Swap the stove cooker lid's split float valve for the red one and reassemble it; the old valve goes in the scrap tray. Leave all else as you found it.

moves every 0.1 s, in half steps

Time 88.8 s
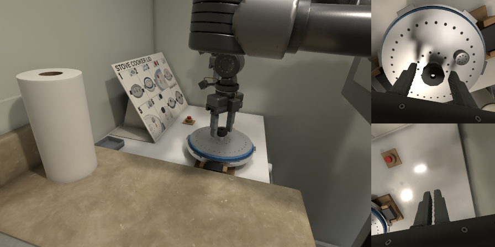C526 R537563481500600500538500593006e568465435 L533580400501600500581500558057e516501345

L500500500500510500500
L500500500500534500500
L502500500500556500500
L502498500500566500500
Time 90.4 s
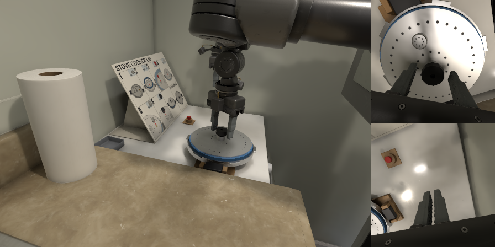C526 R537563481500600500538500593006e568465435 L533580400501600499557499418057e517496345

L500500500500568500500
L500500500500568498500
L500500500500568498500
L500500500502568500500
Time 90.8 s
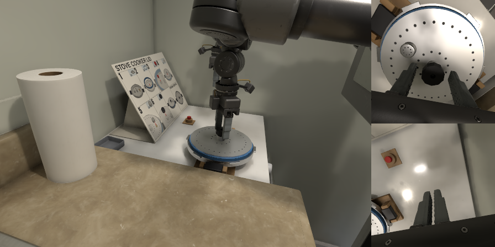C526 R537563481500600500538500593006e568465435 L533580400501600498514498401057e517494346

L500500500502570500500
L500500500500568500500
L500498500500568500500
L500500500500568500500
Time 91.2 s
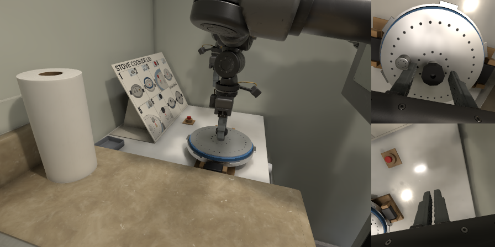C526 R537563481500600500538500593006e568465435 L533580400500600499468499405057e517492346

L500500500500568500500
L500500500500568500500
L500498500500568500500
L500500500500558498500
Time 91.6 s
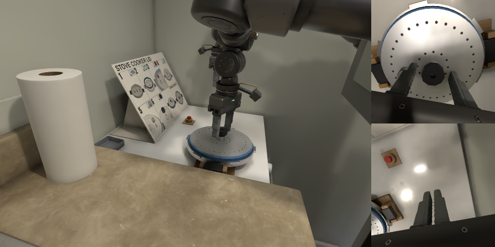C526 R537563481500600500538500593006e568465435 L533580400500600498429499430057e518490347

L502500500500534498500
L502500500502512500500
hold
L500500500
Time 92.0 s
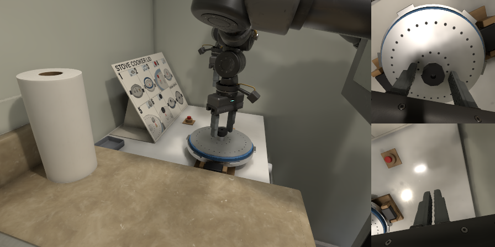C526 R537563481500600500538500593006e568465435 L533580400500600499419499442057e518490346

hold
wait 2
L500498500500500500493
hold
hold
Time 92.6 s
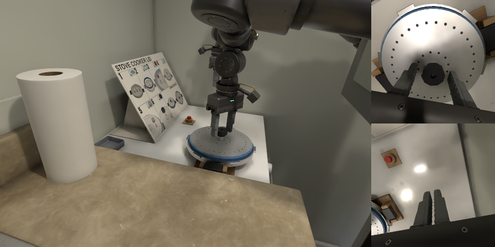C526 R537563481500600500538500593006e568465435 L533580400500600499419500442050e518490346

L500500500500500500493
hold
L500500500500500500493
L500500500
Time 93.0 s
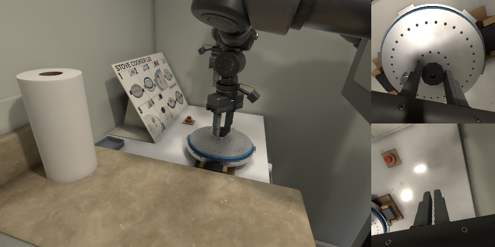C526 R537563481500600500538500593006e568465435 L533580400500600499419500442038e518490346

L500500500500500500493
hold
L500500500500500500493
L500500500500500500504
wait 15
L500500500500488500500
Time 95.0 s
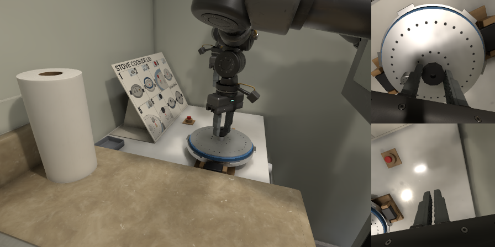C526 R537563481500600500538500593006e568465435 L533580400500600499419500441037e518490346

L500500500498456500500
L500500500498428500500
L500500500498414500500
L500500500498412500500
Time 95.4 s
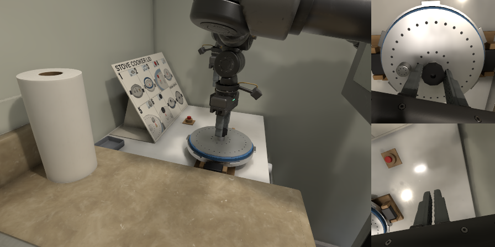C526 R537563481500600500538500593006e568465435 L533580400501600499454499411037e517492346

L500500500498412502500
L500500500498412502500
L500500500498412500500
L500500500498412500500
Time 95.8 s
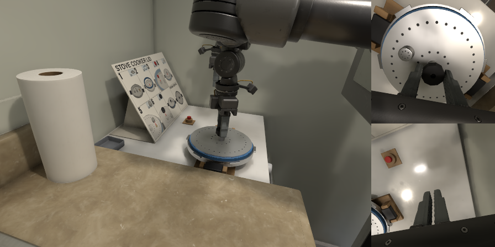C526 R537563481500600500538500593006e568465435 L533580400501600499513499401037e517495345

L500500500498412500500
L500500500498412500500
L500500500498412500500
L502500500498412500500
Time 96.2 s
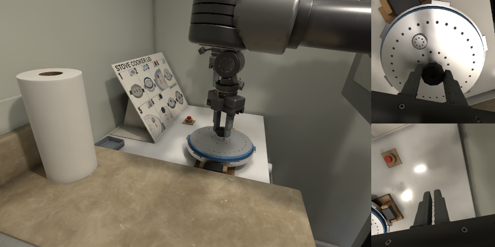C526 R537563481500600500538500593006e568465435 L533580400501600500566499425037e516499345

L502500500498412500500
L502500500498412500500
L500500500498412500500
L500500500498412500500
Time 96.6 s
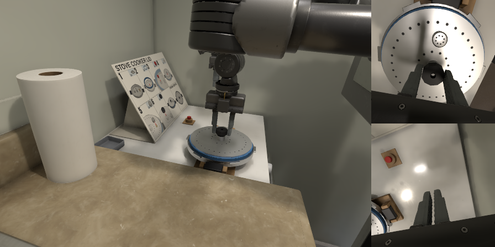C526 R537563481500600500538500593006e568465435 L533580400501600500597499475037e516501345

L500500500500412500500
L500500500500412500500
L500500500500412500500
L500500500500412500500
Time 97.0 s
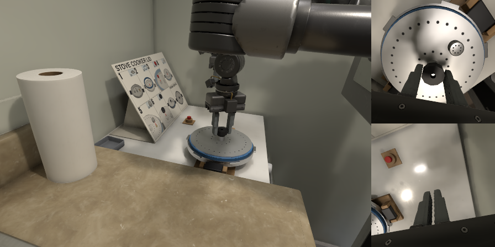C526 R537563481500600500538500593006e568465435 L533580400501600500594499534037e516501344

L500500500500422500500
L500500500498454500500
hold
hold
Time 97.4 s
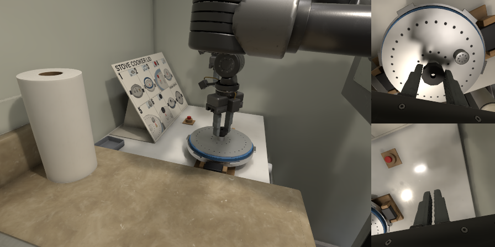C526 R537563481500600500538500593006e568465435 L533580400501600500581499558037e516501344

hold
L500500500500500500500
L500498500
Le500488502
hold
L500500500e500502500
hold
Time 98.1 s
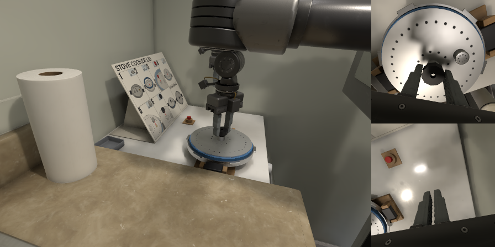C526 R537563481500600500538500593006e568464435 L533580400501600500581499558037e516500344

hold
hold
hold
hold
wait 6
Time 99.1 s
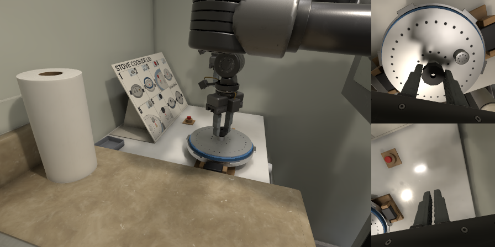C526 R537563481500600500538500593006e568464435 L533580400501600500581499558037e516500344

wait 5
L500500500500500500520
hold
hold
hold
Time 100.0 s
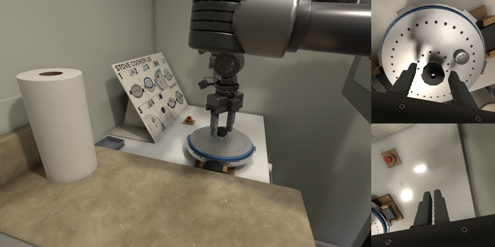C526 R537563481500600500538500593006e568464435 L533580400501600500581499558057e516500344

hold
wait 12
L500500500500512500500
L500500500500536500500
L500500500500558500500
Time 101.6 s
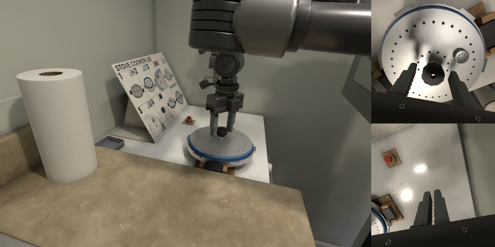C526 R537563481500600500538500593006e568464435 L533580400501600500586499550057e516500344

L502498500500568500500
L502498500500568500500
L500498500500568500500
L500500500500568500500
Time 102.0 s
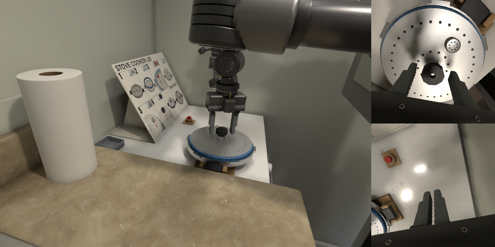C526 R537563481500600500538500593006e568464435 L533580400501600499599499513057e516498345

L500500500500568498500
L502500500500568498500
L502500500502568500500
L500500500502568500500
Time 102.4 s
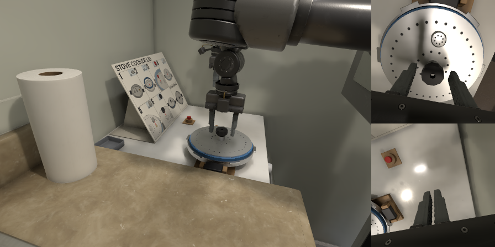C526 R537563481500600500538500593006e568464435 L534580400501600499592498461057e516497345

L500500498500568500500
L500500500500568500500
L500500500500568500500
L500498500500568500500
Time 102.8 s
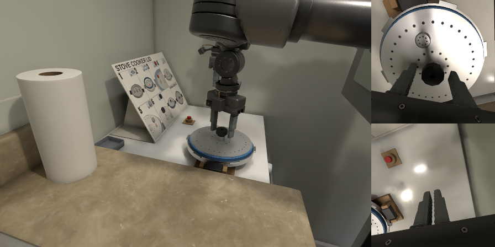C526 R537563481500600500538500593006e568464435 L533580400501600499565498424057e517495345

L500500500500568500500
L500500500500568500500
L500500500500568498500
L500498500500568498500
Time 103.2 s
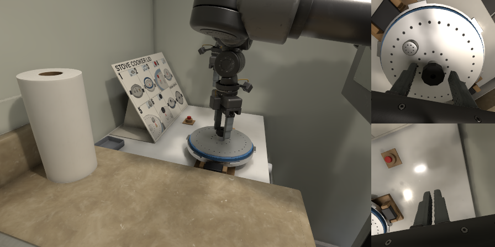C526 R537563481500600500538500593006e568464435 L533580400501600498524498403057e517494346

L500500500500570500500
L500500500502568500500
L500500500502568500500
L500498498500568500500
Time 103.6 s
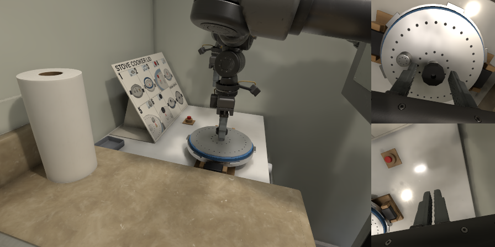C526 R537563481500600500538500593006e568464435 L533580400500600499478499402057e517492346

L500500498500568500500
L500500500500568500500
L500500502500568498500
L500498500500568500500
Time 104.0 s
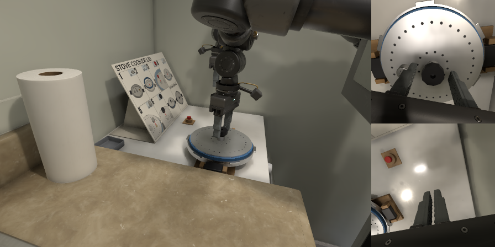C526 R537563481500600500538500593006e568464435 L533580400500600498436498423057e518490347

L500500500500556500500
L500500500502532500500
hold
L500498500500502500500
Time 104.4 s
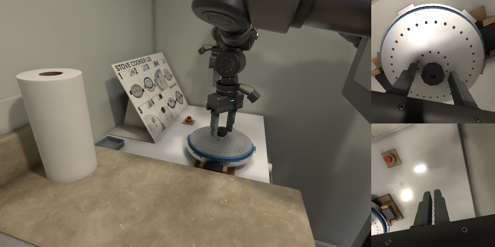C526 R537563481500600500538500593006e568464435 L533580400500600499419499442057e518489347

hold
hold
L500500500
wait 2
L500500500500500500493
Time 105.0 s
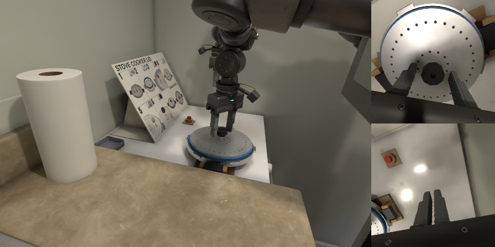C526 R537563481500600500538500593006e568464435 L533580400500600499419499442057e518489347

hold
hold
L500500500500500500493
hold
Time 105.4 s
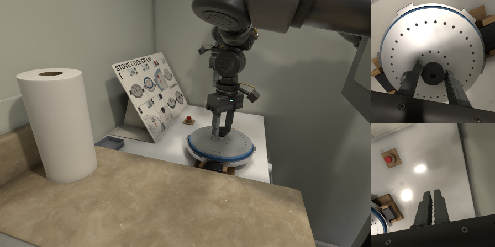C526 R537563481500600500538500593006e568464435 L533580400500600499419499442043e518489347

L500500500500500500493
hold
L500500500500500500493
hold
L500500500500498500493
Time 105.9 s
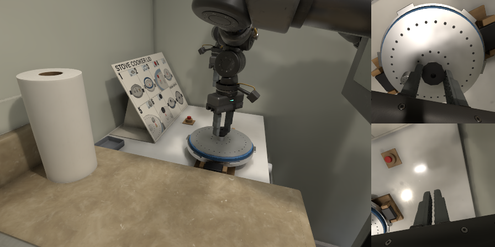C526 R537563481500600500538500593006e568464435 L533580400500600499419499442037e518489347

L500500500500498500504
L500500500500500500500
hold
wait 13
L500500500500484500500
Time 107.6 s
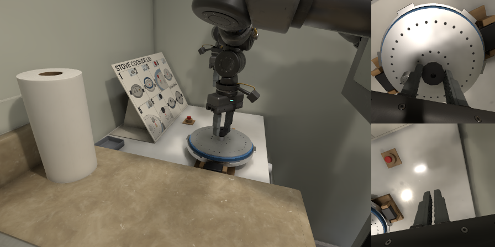C526 R537563481500600500538500593006e568464435 L533580400500600499419499442037e518489347

L500500498500454500500
L500500498500426500500
L500500498500414500500
L500500498500412500500
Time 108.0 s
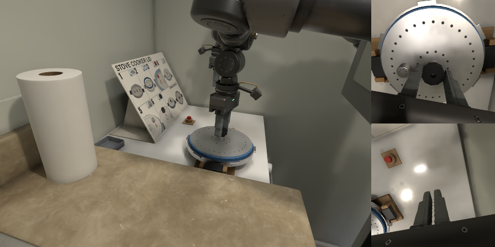C526 R537563481500600500538500593006e568464435 L533580400500600499449499414037e517491346

L500500498498412500500
L500500498498412502500
L502500498498412502500
L502500498498412500500
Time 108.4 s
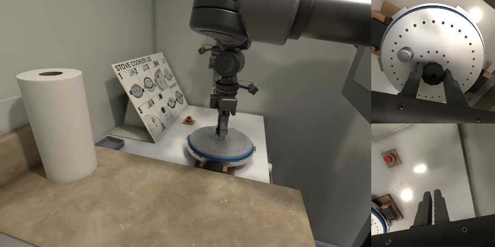C526 R537563481500600500538500593006e568464435 L533580400500600499506499400037e517495345

L502500500498412500500
L502498500498412500500
L502498500498412500500
L502498500498412500500
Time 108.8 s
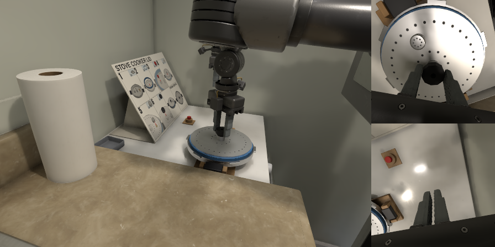C526 R537563481500600500538500593006e568464435 L533580400501600499561499421037e516498345

L502498500498412500500
L502498500500412500500
L502498500500412500500
L502498500500412500500
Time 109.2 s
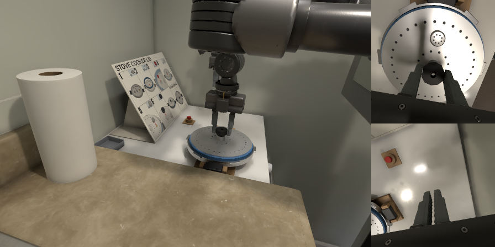C526 R537563481500600500538500593006e568464435 L533580400501600499595499470037e516500344

L500498500498412500500
L500498500498412500500
L500498500500410500500
L500498500500412502500
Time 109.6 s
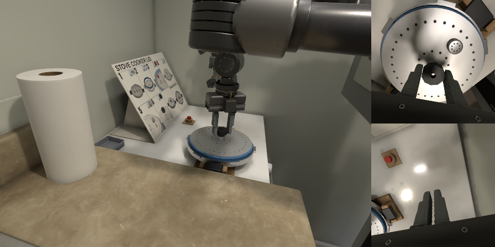C526 R537563481500600500538500593006e568464435 L533580400501600500596499528037e516501344

L500498500500426502500
L500500500500458500500
hold
hold
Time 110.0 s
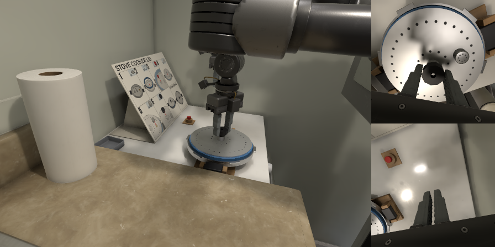C526 R537563481500600500538500593006e568464435 L533580400501600500581499558037e516501344

hold
hold
L500498500e500490500
hold
L500500500
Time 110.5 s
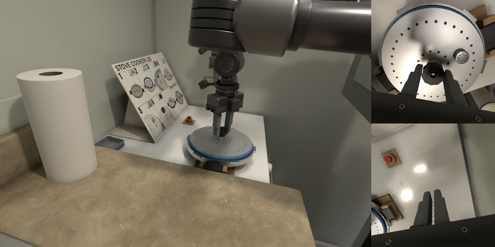C526 R537563481500600500538500593006e568464435 L533580400501600500581499558037e516500344

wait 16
L500500500500500500520
hold
hold
hold
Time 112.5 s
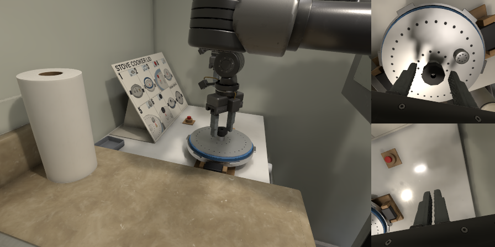C526 R537563481500600500538500593006e568464435 L533580400501600500581499558057e516500344

hold
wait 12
L500500500500510500500
L500500500500534500500
L500500500500556500500
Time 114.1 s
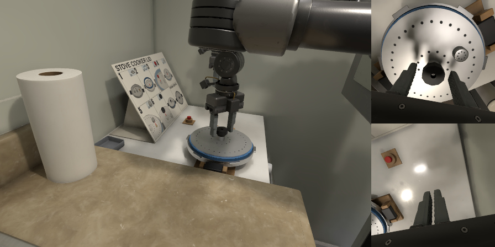C526 R537563481500600500538500593006e568464435 L533580400501600500589499546057e516499344

L500498500500566500500
L502498500500568500500
L502500500500568500500
L502500500500568498500
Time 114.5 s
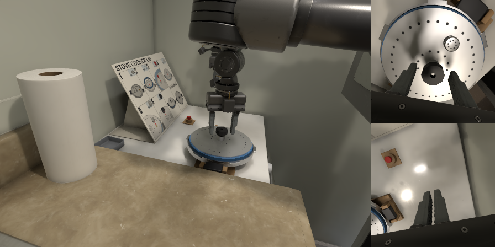C526 R537563481500600500538500593006e568464435 L533580400501600499600499502057e516498345

L500500500500568498500
L500500502500568500500
L500500500502570500500
L500500500502570500500
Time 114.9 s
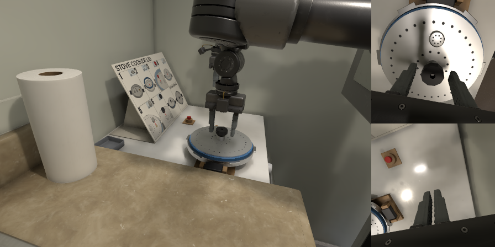C526 R537563481500600500538500593006e568464435 L533580400502600499590498456057e517496345

L500500500500568500500
L500500500500568500500
L500498500500566500500
L500500498500568500500
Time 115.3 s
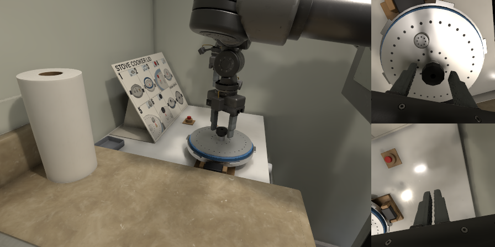C526 R537563481500600500538500593006e568464435 L533580400501600498561498421057e517495346

L500500500500568500500
L500500500500568498500
L500498500500568498500
L500500500500568500500
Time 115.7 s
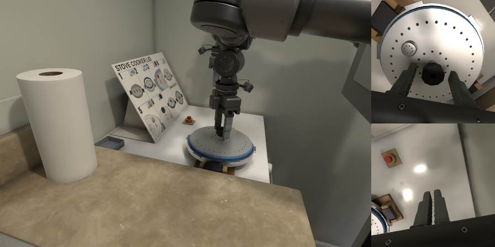C526 R537563481500600500538500593006e568464435 L533580400501600498519497402057e517493346

L500500500502568500500
L500500500502568500500
L500498498500568500500
L500498498500568500500
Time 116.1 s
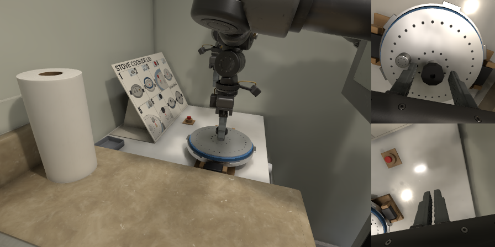C526 R537563481500600500538500593006e568464435 L533580400500600498473498404057e518491347

L500500500500568500500
L500500502500568500500
L500500502500568500500
L500500500500568498500
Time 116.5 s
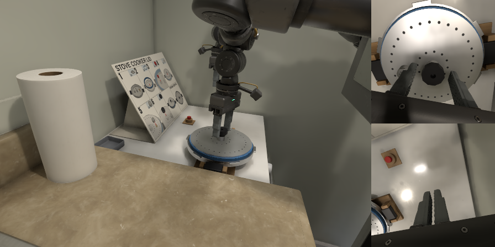C526 R537563481500600500538500593006e568464435 L533580400499600498433498426057e518489347

L500500500500558498500
L500500500500534500500
hold
L502500500502502500500
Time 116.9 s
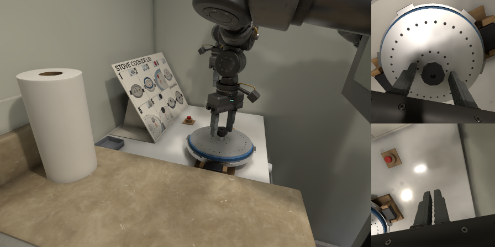C526 R537563481500600500538500593006e568464435 L533580400499600498419498442057e518488347

hold
L500500500500500500500
L500500500
hold
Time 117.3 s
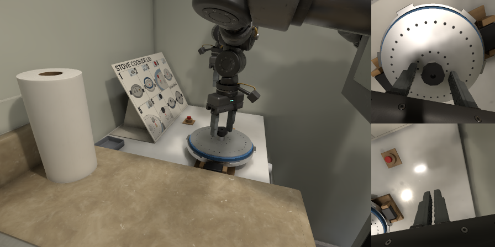C526 R537563481500600500538500593006e568464435 L533580400499600498419498442057e518488347

hold
L500498500500500500493
hold
L500500500500500500493
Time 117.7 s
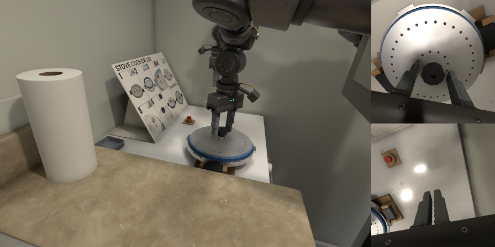C526 R537563481500600500538500593006e568464435 L533580400499600498419498442046e518488347

L502500500500500500493
L502500500500500500493
L500500500500500500493
L500500500500500500493
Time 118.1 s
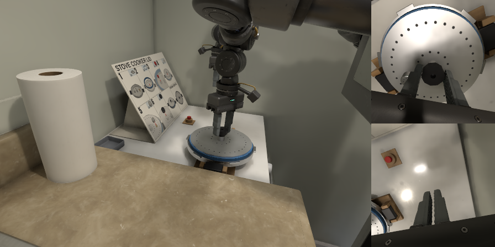C526 R537563481500600500538500593006e568464435 L533580400499600498419498442037e518488347

L500500500
hold
L500500500500500500493
L500500500500500500504
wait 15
L500500500500488500500
L500500500500456500500
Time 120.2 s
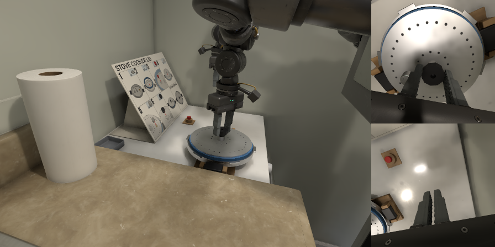C526 R537563481500600500538500593006e568464435 L533580400499600498422498438037e518488347

L500500500500428500500
L500500500500414500500
L500500500500412500500
L500500500500412502500
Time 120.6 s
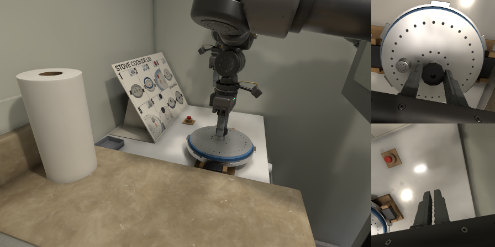C526 R537563481500600500538500593006e568464435 L533580400500600498468498405037e517491346

L500500500498412502500
L500500500498412500500
L500500500498412500500
L500500500498412500500
